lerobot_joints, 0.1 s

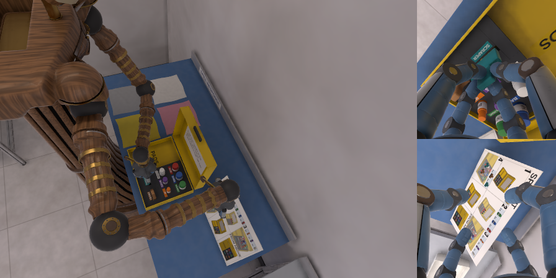R joints 89 91 -104 105 95 -70 19, 545 -576 1240, 6 16 -98, 99 -10 5, 79, tips 0 -49 179, 50 0 179, 0 49 179, -50 0 179. L joints -16 30 -86 91 30 -93 22, 216 -273 948, 0 0 -100, -16 99 0, 24, tips 0 22 178, 14 1 178, 1 -22 178, -12 0 179. Torso joints 653. Base. Camera 289 -859 2392, 21 46 -86, 97 -24 11
{"right_j1.pos": 89.1, "right_j2.pos": 90.6, "right_j3.pos": -104.5, "right_j4.pos": 104.9, "right_j5.pos": 95.0, "right_j6.pos": -69.8, "right_j7.pos": 19.1, "right_grip.pos": 40, "right_thumb_x.pos": 0.0, "right_thumb_y.pos": -49.4, "right_thumb_z.pos": 178.8, "right_index_x.pos": 49.6, "right_index_y.pos": 0.1, "right_index_z.pos": 178.8, "right_middle_x.pos": 0.1, "right_middle_y.pos": 49.2, "right_middle_z.pos": 178.6, "right_ring_x.pos": -50.3, "right_ring_y.pos": -0.3, "right_ring_z.pos": 179.2, "left_j1.pos": -16.1, "left_j2.pos": 30.0, "left_j3.pos": -85.6, "left_j4.pos": 91.2, "left_j5.pos": 29.8, "left_j6.pos": -93.3, "left_j7.pos": 22.3, "left_grip.pos": 12, "left_thumb_x.pos": 0.0, "left_thumb_y.pos": 21.8, "left_thumb_z.pos": 178.5, "left_index_x.pos": 14.0, "left_index_y.pos": 0.5, "left_index_z.pos": 178.2, "left_middle_x.pos": 1.2, "left_middle_y.pos": -22.0, "left_middle_z.pos": 178.5, "left_ring_x.pos": -11.6, "left_ring_y.pos": 0.2, "left_ring_z.pos": 178.7, "t1.pos": 653.3, "forward.pos": 0.0, "left.pos": 0.0, "turn_left.pos": 0.0}

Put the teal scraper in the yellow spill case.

{"right_j1.pos": 89.1, "right_j2.pos": 90.6, "right_j3.pos": -104.5, "right_j4.pos": 105.0, "right_j5.pos": 95.0, "right_j6.pos": -69.8, "right_j7.pos": 19.1, "right_grip.pos": 41, "right_thumb_x.pos": 0.0, "right_thumb_y.pos": -49.2, "right_thumb_z.pos": 178.7, "right_index_x.pos": 49.4, "right_index_y.pos": 0.1, "right_index_z.pos": 178.9, "right_middle_x.pos": 0.1, "right_middle_y.pos": 49.6, "right_middle_z.pos": 178.7, "right_ring_x.pos": -50.9, "right_ring_y.pos": 0.1, "right_ring_z.pos": 178.9, "left_j1.pos": -16.2, "left_j2.pos": 29.9, "left_j3.pos": -85.4, "left_j4.pos": 91.0, "left_j5.pos": 29.8, "left_j6.pos": -93.2, "left_j7.pos": 22.5, "left_grip.pos": 5, "left_thumb_x.pos": 2.0, "left_thumb_y.pos": 8.8, "left_thumb_z.pos": 171.5, "left_index_x.pos": -2.3, "left_index_y.pos": -0.5, "left_index_z.pos": 168.3, "left_middle_x.pos": -0.5, "left_middle_y.pos": -2.1, "left_middle_z.pos": 167.6, "left_ring_x.pos": 13.2, "left_ring_y.pos": 0.3, "left_ring_z.pos": 161.9, "t1.pos": 653.3, "forward.pos": 0.0, "left.pos": 0.0, "turn_left.pos": 0.0}
